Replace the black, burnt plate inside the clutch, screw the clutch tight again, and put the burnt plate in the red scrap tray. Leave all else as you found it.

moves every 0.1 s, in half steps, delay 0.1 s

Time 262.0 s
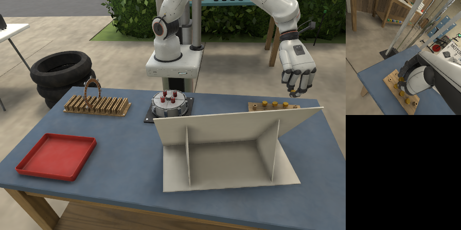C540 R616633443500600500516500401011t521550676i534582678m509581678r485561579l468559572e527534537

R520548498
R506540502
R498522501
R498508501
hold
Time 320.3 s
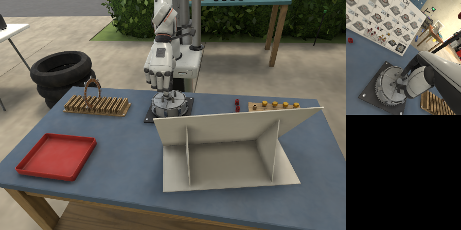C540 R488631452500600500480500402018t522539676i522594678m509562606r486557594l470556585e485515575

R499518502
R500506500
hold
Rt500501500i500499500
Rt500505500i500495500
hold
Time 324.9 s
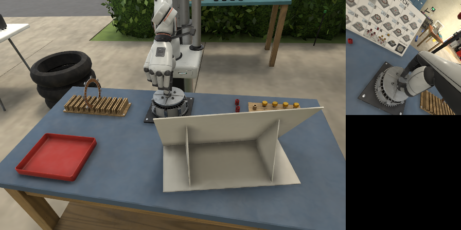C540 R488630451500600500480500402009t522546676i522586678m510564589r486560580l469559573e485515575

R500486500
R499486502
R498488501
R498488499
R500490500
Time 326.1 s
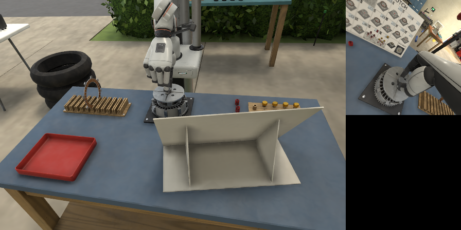C540 R489625451500600500480500402009t522546676i522586678m510564589r486560580l469559573e485515577

R564490490
R575498487
R580498485
R582498485
R584498486
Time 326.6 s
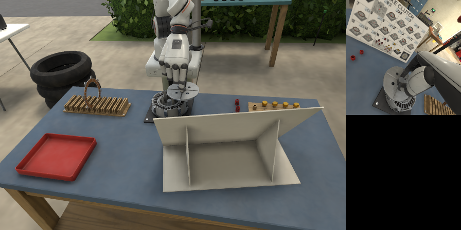C540 R506622448500600500480500402009t522546676i522586678m510564589r486560580l469559573e485515573

R583498488
R581500487
R575514487
R566532491
R539554495
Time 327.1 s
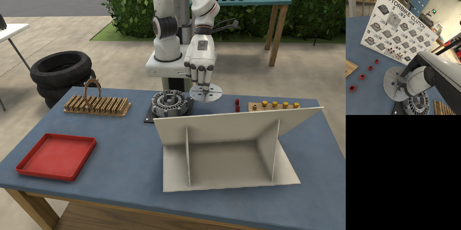C540 R528624443500600500480500402008t522546676i522586678m510564589r486560580l469559573e490516562

R515572498
R499574502
R497568503
R495552503498500499500
R495538503
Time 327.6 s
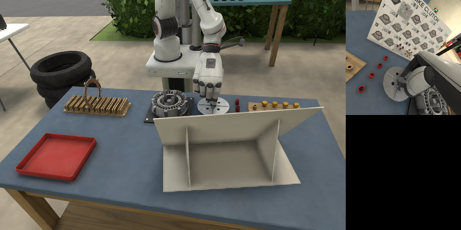C540 R534642442500600501480501402008t522546676i522586678m510564589r486560580l469559573e496519551

R498518501
hold
hold
hold
hold
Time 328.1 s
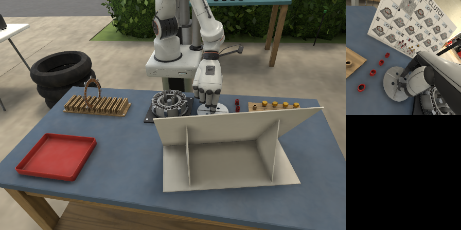C540 R534647442500600500480500402008t522546676i522586678m510564589r486560580l469559573e498520548

R498500501
R497504503
R499506504
R499504502
R499504502
R498504501
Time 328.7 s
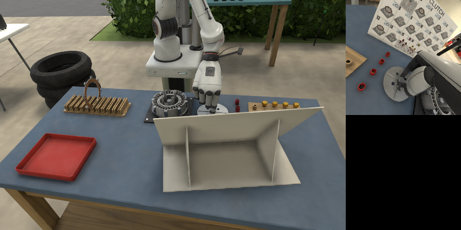C540 R534649442500600500480500402009t522546676i522586678m510564589r486560580l469559573e498520547

R498496501
hold
hold
hold
hold
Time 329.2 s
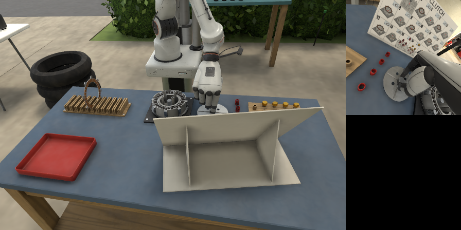C540 R534649442500600500480500402009t522546676i522586678m510564589r486560580l469559573e498520547

hold
R499498502t501513497i502486496
Rt500504499i500496499
Rt500499500i500501500
Rt500499500i500501500
Rt500498500i500501500
Ri500502500
Rt500495500i499506500m500500503r500499502l500499502
Rt500496500m500498506r500499505
Rm499498510r500499505l501497507
Rm499500506r500498509l501499504
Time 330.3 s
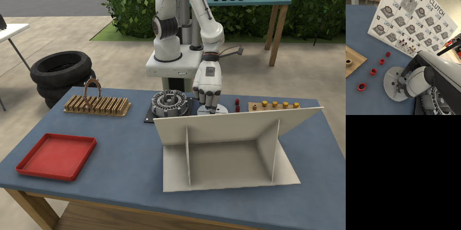C540 R534649442500600500480500402018t521540677i521594679m510564593r486559582l469558574e498520547

R498496501t500498500i500501499m499502505l500499503
R498482501t500492500i500506499m500500503r500499506l500500502
R498464501t500487500i500512500m500500503l500500502
R493446502t500484500i500515500m500500503r500500502l501500502
R486436504t500483500i500516500m500500503l501500502
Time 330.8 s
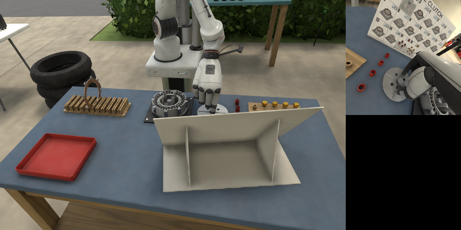C540 R534646442500600500480500402030t521531677i521602678m509563601r486557593l469556580e497519549

R470432508t500485500i500515500l501500502
R457436510m500499502l500500502
R453444509l500499502
R456458507
R462468507
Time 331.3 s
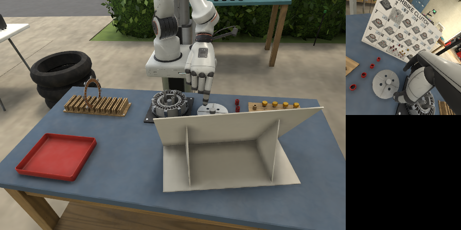C540 R526629444500600499480499402060t521512677i521622678m509562605r486557594l469556583e490516561

R473478506l501500501
R486488504
hold
R499498502
hold
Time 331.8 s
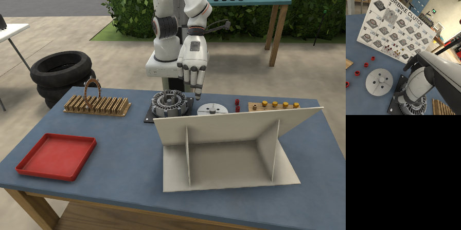C540 R520624445500600500480500402060t521511677i521622678m509562605r486557594l470555585e487516566

hold
hold
Rt500497500i500505499m500500502
Rt500481499i502523494m499506516r500500505l500499502
Rt499460492i504541485m497541547r497519543l500501525
Rt499449480i507546478m497596547r494569564l494534559
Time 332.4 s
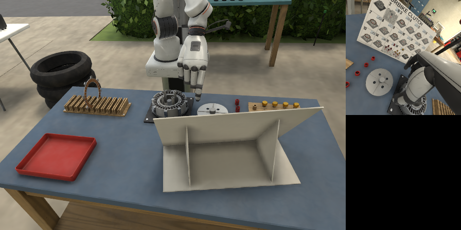C540 R520624445500600500480500402083t521498676i522639674m508566618r486557599l470554587e487516566

Rt501461478i507537477m498602523r494610543l488596548
Rt499479483i504520485m500571495r500599504l482615503
Rt501492490i501508492m500527492l492580470
Rm500513493r502521490l499530474
Rt501498497i500501499r500510494l503507491
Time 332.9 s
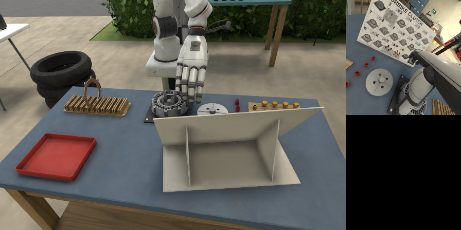C540 R520624445500600500480500402137t521448650i530684648m505679652r482678648l454674623e487516566

R491498501500504500500t500504503i500496505m500498505r500500503l504494507
R474498504499512498500t500509508i500490511m500489512r500490510l504488513
R454498507495524496500t500512511i500488512m500488512r500488512l503488512
R436496512493536496500t500511509i500487511m500487511r500488511
R423496514493548496500t500510507i500488511m500488510r500488510l500495504
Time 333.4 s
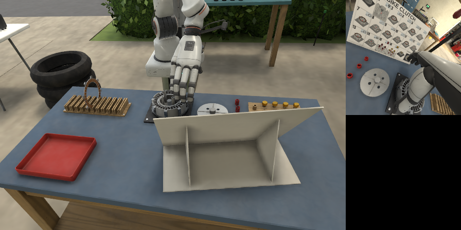C540 R513624446502600498468498405137t521458659i530673659m505672662r482673656l461662635e487515568

R414498515490556497500t500510506i500489509m500495504r500495504l499498502
R409502516490560499500i500495504m500495503r500495504
R419508513489554501500t500505503i500497502r500497503
R440518511491542501500
R469530507497524503500t500498500i500498501
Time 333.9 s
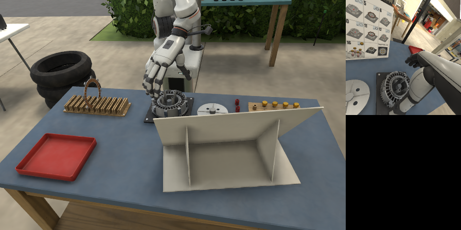C540 R492625450502599488426493433137t521471667i529662669m505661670r482663665l460659638e485515572

R489530503499510502500t500499498i500496501m500498501
R498518501t500498499i501500500m500500501
R499504502t500503501i501500500m500501500
Rt500509504i500497501m500499500
Rt500502501i500501500m501500500
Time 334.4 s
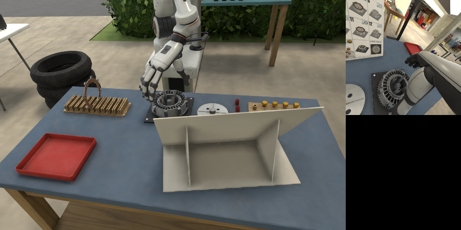C540 R489630450501599486422492438137t521472668i530659670m505661671r482662666l460659638e486515568

R500504500i500502499m500501500
R500516500m500501500
R499528502
R499534502
R499534502
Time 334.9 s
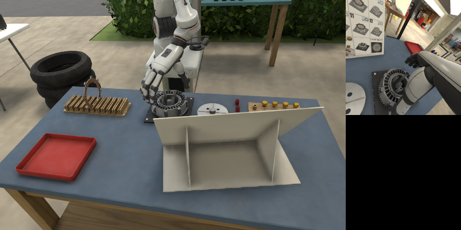C540 R490634450500599487422492438137t521473668i530660669m506661671r482662666l460659638e487516566

R501534502
R501532502
R499528502
R499518502
R499508502500500500500
